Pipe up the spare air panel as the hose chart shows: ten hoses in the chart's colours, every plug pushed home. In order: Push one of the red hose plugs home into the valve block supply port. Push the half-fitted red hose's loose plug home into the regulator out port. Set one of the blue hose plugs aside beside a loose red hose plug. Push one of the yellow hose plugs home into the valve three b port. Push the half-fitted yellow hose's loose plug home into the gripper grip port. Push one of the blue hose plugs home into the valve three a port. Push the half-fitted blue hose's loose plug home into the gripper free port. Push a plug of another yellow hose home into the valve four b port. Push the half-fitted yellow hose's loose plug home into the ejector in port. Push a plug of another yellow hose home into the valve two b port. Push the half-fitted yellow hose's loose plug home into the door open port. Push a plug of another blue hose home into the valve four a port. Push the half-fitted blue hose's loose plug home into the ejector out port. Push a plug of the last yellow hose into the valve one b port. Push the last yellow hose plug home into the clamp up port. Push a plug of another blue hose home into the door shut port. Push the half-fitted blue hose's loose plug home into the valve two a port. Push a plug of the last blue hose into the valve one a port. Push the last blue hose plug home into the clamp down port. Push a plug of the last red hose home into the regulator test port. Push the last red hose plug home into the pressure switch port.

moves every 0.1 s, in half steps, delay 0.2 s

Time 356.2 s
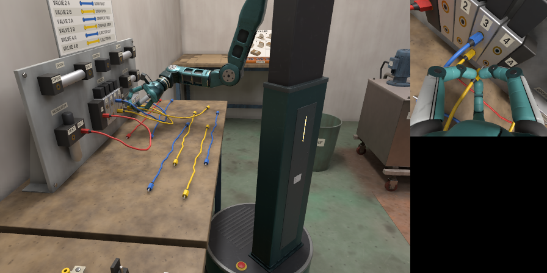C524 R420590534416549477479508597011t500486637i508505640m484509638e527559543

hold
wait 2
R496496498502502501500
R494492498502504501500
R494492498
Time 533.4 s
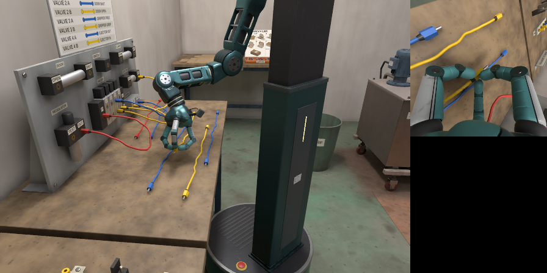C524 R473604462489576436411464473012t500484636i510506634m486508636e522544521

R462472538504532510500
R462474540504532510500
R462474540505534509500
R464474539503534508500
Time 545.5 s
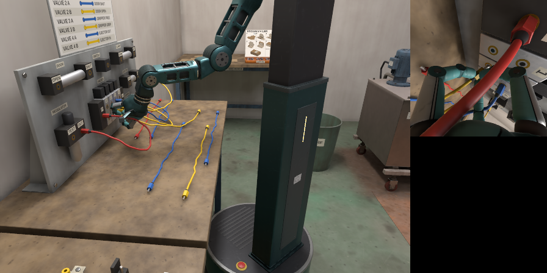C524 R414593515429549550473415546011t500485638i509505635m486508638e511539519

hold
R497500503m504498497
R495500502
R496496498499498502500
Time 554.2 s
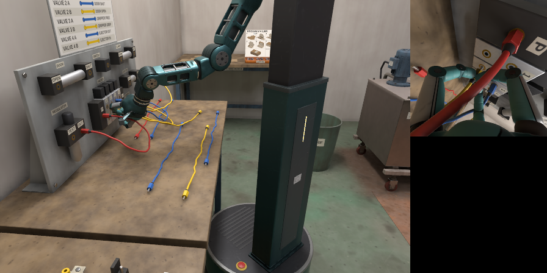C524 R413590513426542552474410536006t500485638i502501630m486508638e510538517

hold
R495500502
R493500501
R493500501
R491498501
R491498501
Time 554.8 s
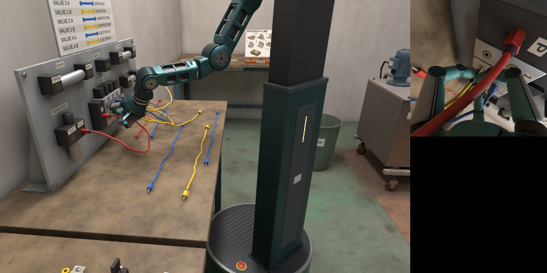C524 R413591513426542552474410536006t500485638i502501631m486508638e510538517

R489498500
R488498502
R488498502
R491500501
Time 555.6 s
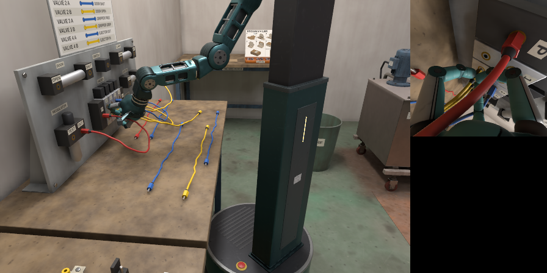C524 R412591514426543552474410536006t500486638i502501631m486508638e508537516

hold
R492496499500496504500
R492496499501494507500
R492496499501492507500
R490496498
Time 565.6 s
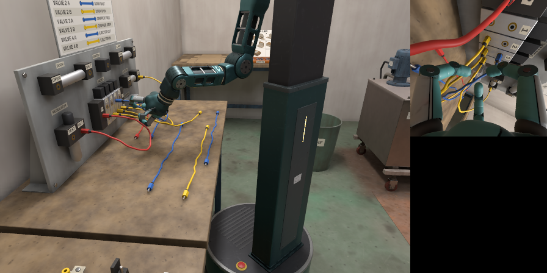C524 R435587515425535555491411545032t500476637i521512637m478512637e534547525

R552510552486532507500
R547510554486532507500
R547512554486530507500
R545512553486530507500
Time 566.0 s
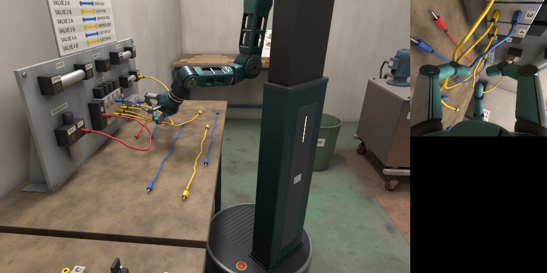C524 R448589527437539567507417555032t500476637i521512637m479512637e542549531

R543512553486532507500
R542510550486532507500
R542510550486532507500
R539510547486532507500
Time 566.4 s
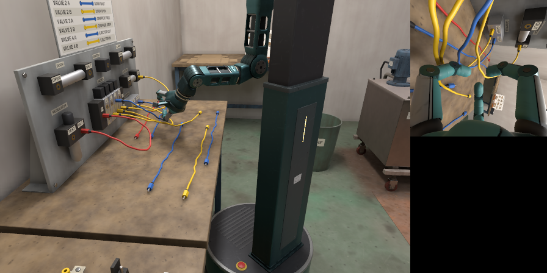C524 R458592539452544576525424560032t500476637i521512637m479512637e549549535

R537510546486532507500
R536510543488532508500
R534510542488532508500
R531508541488532508500
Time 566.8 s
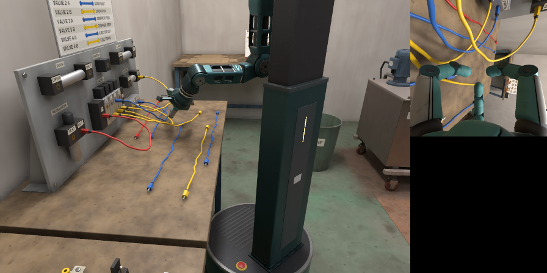C524 R467595550469551580544433560032t500476637i521512637m479512637e555549537

R531508541488532508500
R530508538487532510500
R528506538489532511500
R526506537490532509500
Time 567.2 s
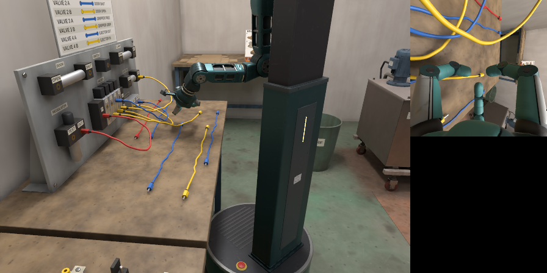C524 R475597559485558580562442553032t500476637i521512637m479512637e558549537

R524506536490530509500
R524506536489530511500
R524508536489532511500
R524510536489532511500
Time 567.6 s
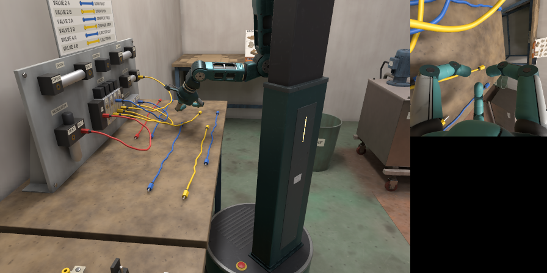C524 R481598567500564577577451541032t500476637i521512637m479512637e560549536

R523514533491530511500
R523518533492528510500
R522522531492524508500
R517524527494520508500
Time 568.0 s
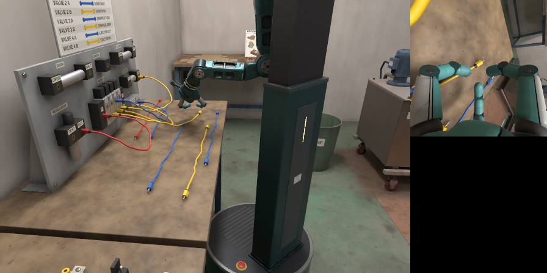C524 R486601575512571569589461525032t500476637i521512637m479512637e561549534

R513526521498512506500
R509522515499506502500
R505514509
R502506505
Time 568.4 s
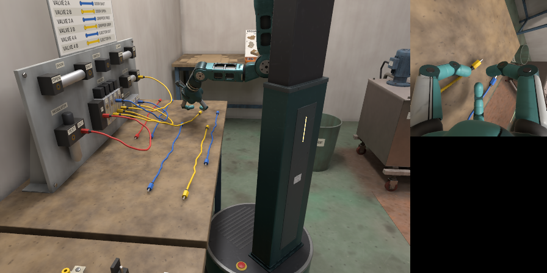C524 R490607581518575564593467513032t500476637i521512637m479512637e560549532

hold
hold
R500506504500502500500
R502512512499504502500
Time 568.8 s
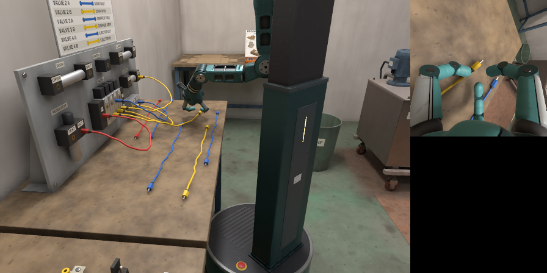C524 R491608582519575563594467512032t500476637i521512637m479512637e560549532

R503520519499504502500
R504526521500504500500
R504526517
R502524510500502500500
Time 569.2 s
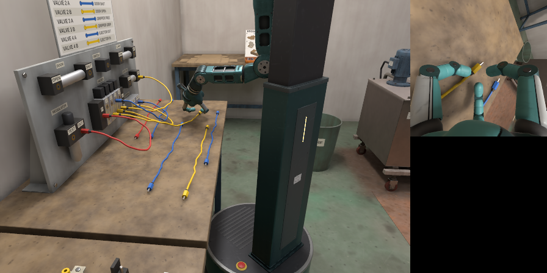C524 R492611585519575563594467510032t500476637i521512637m479512637e559549532

R500518504
R501510503
R502508501
Rt500499500
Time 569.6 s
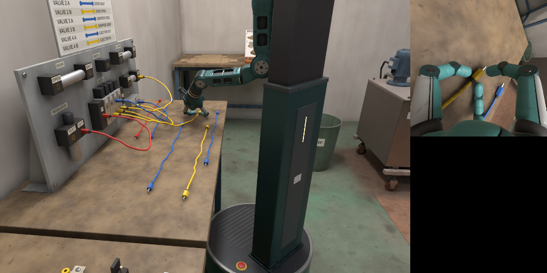C524 R492616587521575563594467508032t500477636i521512637m479512636e557549532

hold
hold
R502508501t500504501i495497500m505497501
Rt500510501i490494500m509495501
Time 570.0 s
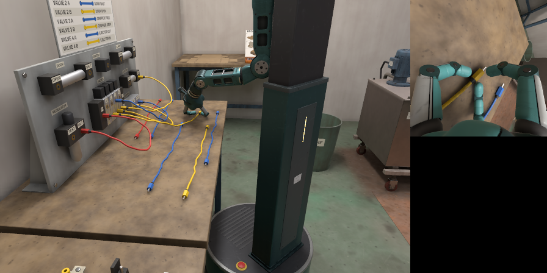C524 R492616587520576562594467509032t500477636i521512637m479512636e557549532

Rt500511500m510494500
Rt500502498i496498497m504498497
Rt500504496i493496494m507496494
Rt500507494i491495492m510494491
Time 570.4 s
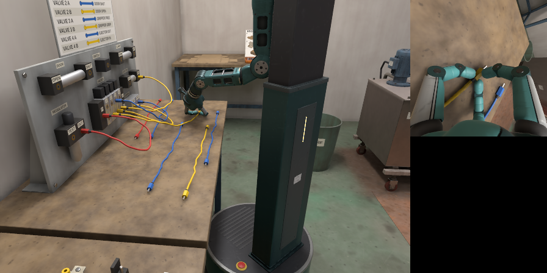C524 R492616587521576562594467509015t500485637i512507637m485508637e557549532

Rm509495494
Ri495497497m510494494
Rt500508495i499499501
Ri501500502
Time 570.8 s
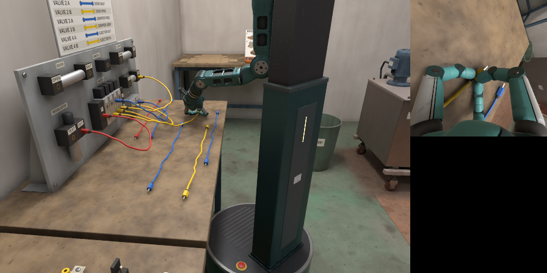C524 R492616587521576562594467509008t500484636i505503629m486508635e557549532

hold
hold
hold
hold
Rm509493493
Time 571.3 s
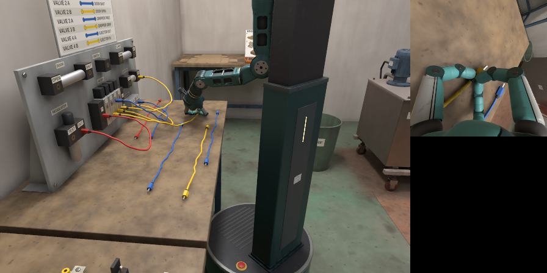C524 R492616587521576562594467509008t500484636i504503630m486508636e557549532

Rm509493493
Rm509493493
Rm509493493
Rm509492493
R501500503m509492493
R501494503i501500502m509492493
R502484501t500507495i503501503m507493495
R500474500t500506496i504502504m505494496
R500470500i504501503m505494495
R500472500i502500501m505494495
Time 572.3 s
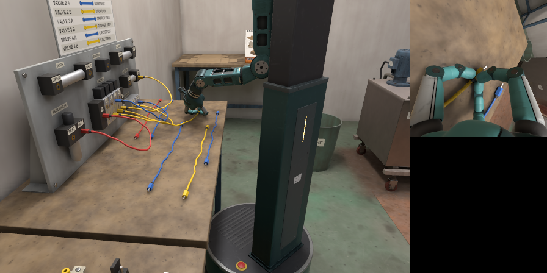C524 R492615587521575562594467508008t500484636i505503631m486508636e557549532

R500482500i501499500m505494495
Ri500499499m505494495
R500498500i500499500m505494496
Ri500499500m505494496
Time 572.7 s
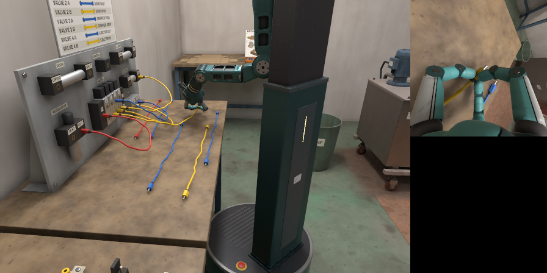C524 R492609587520575562594467508010t500484636i507504633m486508636e559549531

Ri500499500m505494496
Ri500499500m505494496
Ri500499500m505494496
R497494497i500499500m505494496
R490478492503496499500i500499500m505494496
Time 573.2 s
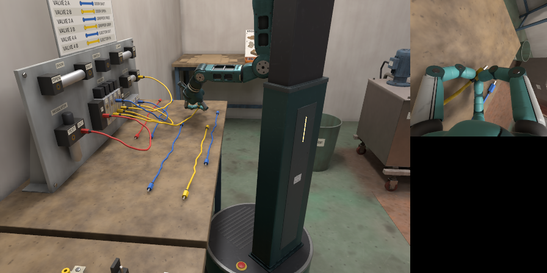C524 R492609587521575563594467508010t500485636i507504632m486508636e559549532

R480460481505490498500i500499500m505494496
R470444464509484495500i500499500m505494496
R463432448511480494500i500499500m505494496
R461426438510478496500i499498499m505493496
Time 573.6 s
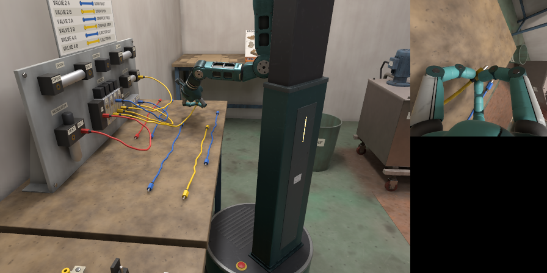C524 R489603584518573566593466512010t500485636i507504632m486508636e559549532

R464426431510476498500t500507495i498498498m506493495
R468426426512476498500t500508494i497497497m507492494
R470428420512476498500i497497498m507492494
R472432417507476499500i499498499m507491493
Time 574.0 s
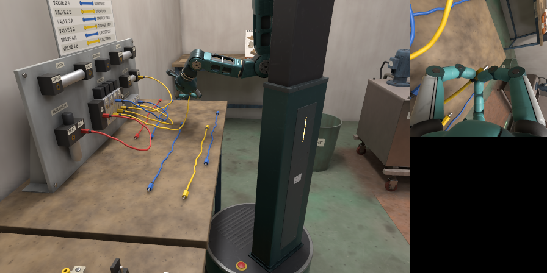C524 R481587570508567574589462526009t500485636i506504631m486508636e558549535

R473436415504474500500i500499500m507491493
R471440414504470502500i501499501m508491493
R470444412502468501500i501499501m507491493
R470448410500466500500i502499502m507491494
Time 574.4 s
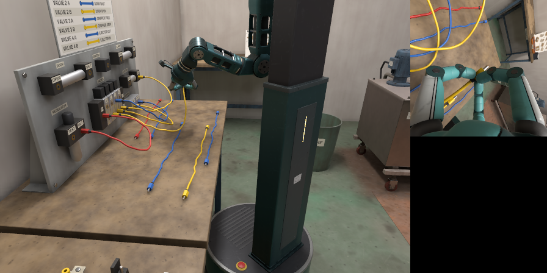C524 R475572552492562578582460540007t500485636i504502630m486508636e554549536

R471452408500464500500i502499502m508491494
R470454410500464500500i502499501m508491493
R469456409498464499500i502499502m508490493
R471460408499462497500t500509493i502499501m508490492
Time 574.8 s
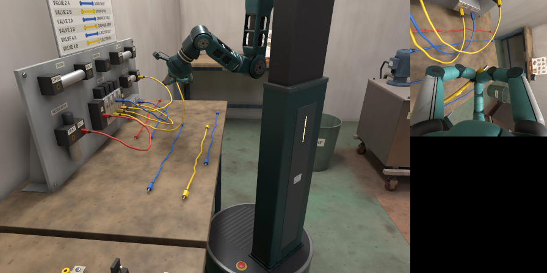C524 R468561532471562573569460560008t500485636i504503630m486508636e547549533

R471464408501462498500i502499501m508490492
R469468409500464500500i502499502m507490493
R465472407500464500500t500508494i502499502m507490493
R463474407500462500500i502499502m507490493
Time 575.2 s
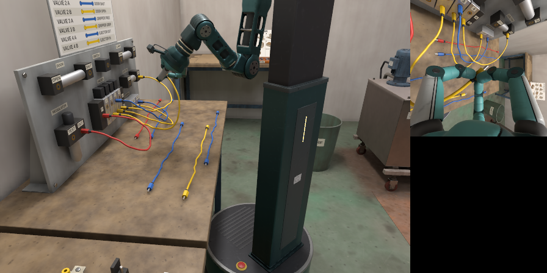C524 R461552511453562563549459577008t500485636i505503630m486508636e538548525

R459476405500462500500i502499502m507490493
R452478407500464500500t500509493i502499502m508490492
R448482407500466500500i502499502m508490492
R444486410500468500500i502499502m507490492
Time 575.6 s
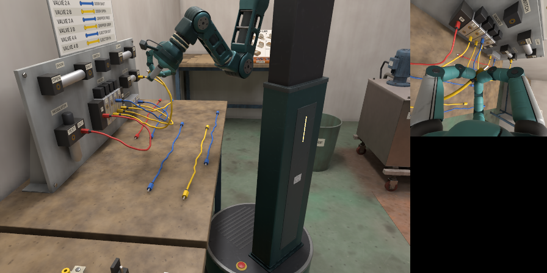C524 R453546490437561548526459587008t500485636i505503631m486508636e531545516

R441486413501470498500t500508494i502499502m507490493
R438486414501470498500i502499502m507490492
R436490415502472496500t500509493i502499502m507490492
R435492417506474496500i503500502m508489492
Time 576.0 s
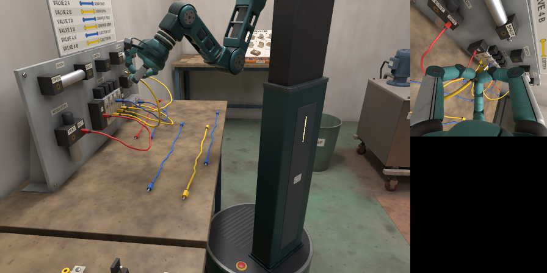C524 R440543470428561533505457590008t500485636i505503631m486508636e521539506

R436496426511480494500i503500502m507489492
R439504438516484492500t500508493i503500502m507489492
R443506448518488492500i502499502m507490492
R448504453517490496500i501499501m507490492
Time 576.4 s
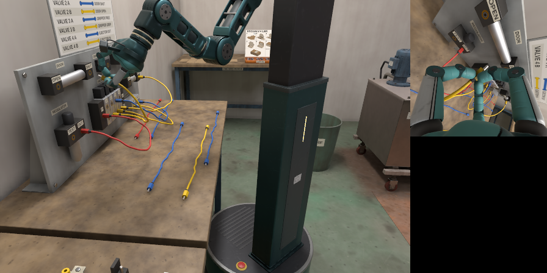C524 R426542452426562525488451586009t500485636i506503631m486508636e510529496

R452504459513490499500i501499501m507490492
R458504465510492502500i501498501m507490492
R462506478506494502500i501498501m507490492
R464512492i501498501m507490492
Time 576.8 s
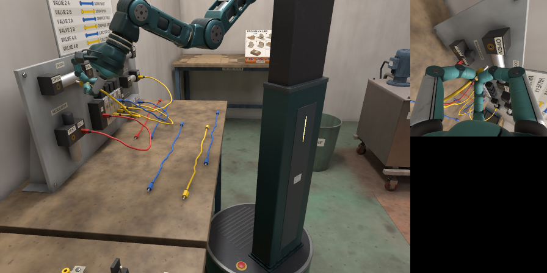C524 R415543442425561527481441578009t500485636i506504631m486508636e501515486

R469514502500498500500i501498501m507490492
R477510503i501498501m507490492
R488506504t500507494i503499502m506491494
R495502502t500506495i504500503m505493495
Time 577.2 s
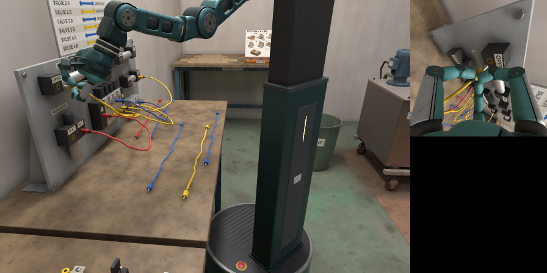C524 R408545440424559527480439577009t500485636i506504631m486508636e496506483

Ri504500503m505493495
Rt500507495i503499502m505493495
Ri502498501m505493495
Ri501498501m505493495
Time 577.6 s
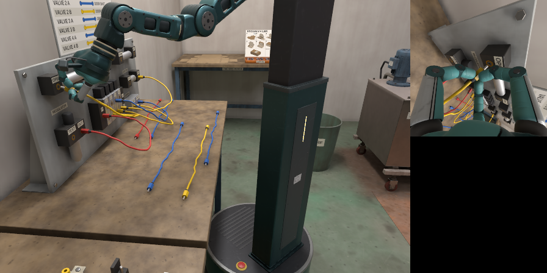C524 R407546440424559527480439577011t500485636i508505633m486508636e495505483

Ri501498501m505493495
Ri501498500m505493495
Ri501498500m505493495
Ri501498500m505493495
Ri501498500m505493495
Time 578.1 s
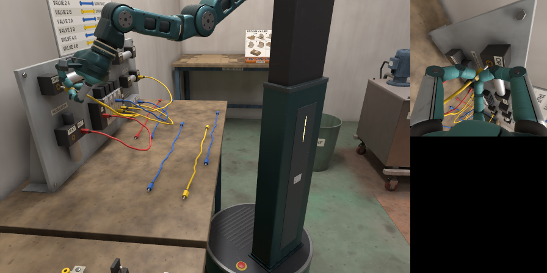C524 R407546440424559527480439577011t500485636i508505633m486508636e495505483

Ri501498500m505493495
Ri501498500m505493495
Ri501498500m505493495
Ri501498500m505493495
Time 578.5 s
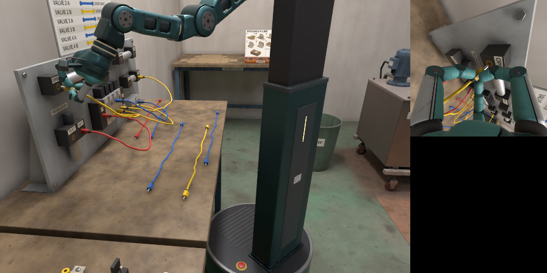C524 R407546440424559527480439577011t500485636i508505632m486508636e495505483

Ri501498500m505493495
Ri501497500m505493496
Ri501497500m505494496
Ri501497500m505494496
Ri501497500m505494496
R500500500500502500500i501497500m505494496
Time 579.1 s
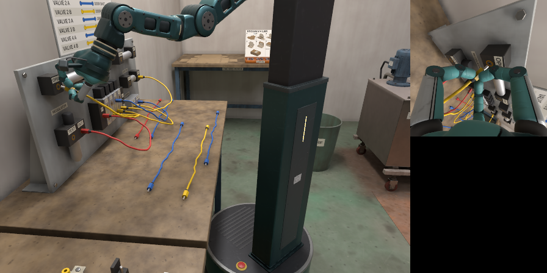C524 R407546440424559527480439577011t500485636i508505632m486508636e495505483

R501498498499504497500i501497500m505494496
R500496496500506496500i501497500m505494496
R494498498i501497500m505494496
R491498501i501497500m505494496
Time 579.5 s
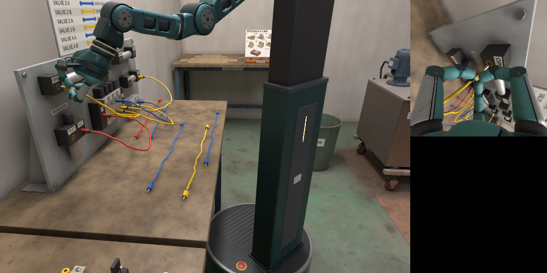C524 R407546440425560528481440577010t500485636i508505632m486508636e494504483

R493500501498500499500i501497500m505494496
R496498500i501497500m505494496
R497500501i501497500m505494496
Ri501497500m505494496
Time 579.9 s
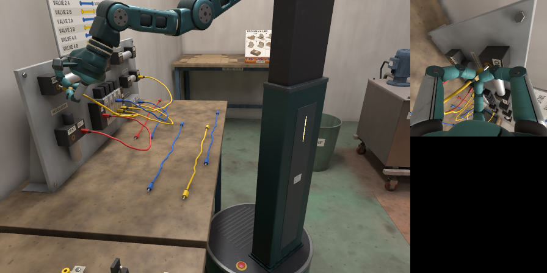C524 R405545439426561529481440578010t500485636i508505632m486508636e493500482

Ri500497500m505494496
Ri500497500m505494496
Rt500506496i500497500m504494496
Ri501497500m504494496
Ri501497500m504494496
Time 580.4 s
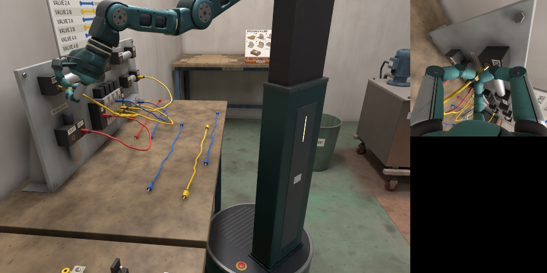C524 R405545439426561529481440578010t500485636i508504632m486508636e492500482

Ri501497500m504494496
Ri501497500m504494496
Ri501497500m504494496
Ri501497500m504494496
Ri501497500m504494496
